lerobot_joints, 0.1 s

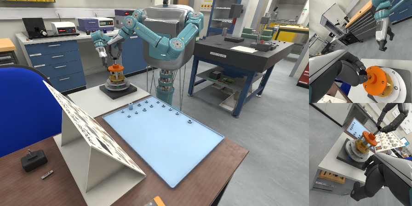R joints 26 43 -11 110 70 -82 -32, 461 -260 114, 0 1 -100, 53 85 0, 30, tips 16 16 107, 16 78 108, 6 44 74. L joints 72 5 -56 93 47 -82 16, 519 -76 233, 4 0 -100, -62 79 -3, 15, tips 15 -32 124, 24 -61 126, 6 -63 125. Torso joints 268. Base. Camera 1172 682 514, -70 -48 -53, -58 81 3
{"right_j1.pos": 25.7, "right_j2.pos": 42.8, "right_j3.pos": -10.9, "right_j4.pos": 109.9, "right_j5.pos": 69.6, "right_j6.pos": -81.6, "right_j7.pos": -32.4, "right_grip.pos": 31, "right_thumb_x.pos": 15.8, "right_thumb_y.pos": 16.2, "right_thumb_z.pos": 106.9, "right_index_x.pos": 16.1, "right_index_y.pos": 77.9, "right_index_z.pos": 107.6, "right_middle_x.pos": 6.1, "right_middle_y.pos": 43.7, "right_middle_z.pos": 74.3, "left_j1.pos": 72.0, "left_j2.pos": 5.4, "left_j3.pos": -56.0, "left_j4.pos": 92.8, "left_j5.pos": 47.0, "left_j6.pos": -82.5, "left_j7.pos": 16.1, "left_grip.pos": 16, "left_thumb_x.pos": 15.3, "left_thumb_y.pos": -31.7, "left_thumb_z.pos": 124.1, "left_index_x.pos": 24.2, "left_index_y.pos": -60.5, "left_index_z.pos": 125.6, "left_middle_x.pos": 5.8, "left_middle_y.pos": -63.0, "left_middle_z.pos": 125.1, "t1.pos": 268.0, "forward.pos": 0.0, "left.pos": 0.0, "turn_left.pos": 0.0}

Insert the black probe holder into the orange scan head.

{"right_j1.pos": 25.7, "right_j2.pos": 42.8, "right_j3.pos": -10.9, "right_j4.pos": 109.9, "right_j5.pos": 69.6, "right_j6.pos": -81.6, "right_j7.pos": -32.4, "right_grip.pos": 31, "right_thumb_x.pos": 15.7, "right_thumb_y.pos": 16.2, "right_thumb_z.pos": 106.9, "right_index_x.pos": 16.1, "right_index_y.pos": 77.8, "right_index_z.pos": 107.7, "right_middle_x.pos": 6.2, "right_middle_y.pos": 43.7, "right_middle_z.pos": 74.4, "left_j1.pos": 71.9, "left_j2.pos": 5.5, "left_j3.pos": -56.1, "left_j4.pos": 92.6, "left_j5.pos": 46.9, "left_j6.pos": -82.2, "left_j7.pos": 15.9, "left_grip.pos": 0, "left_thumb_x.pos": 17.4, "left_thumb_y.pos": -48.9, "left_thumb_z.pos": 118.7, "left_index_x.pos": 22.8, "left_index_y.pos": -51.5, "left_index_z.pos": 122.6, "left_middle_x.pos": 5.5, "left_middle_y.pos": -54.7, "left_middle_z.pos": 122.1, "t1.pos": 268.0, "forward.pos": 0.0, "left.pos": 0.0, "turn_left.pos": 0.0}
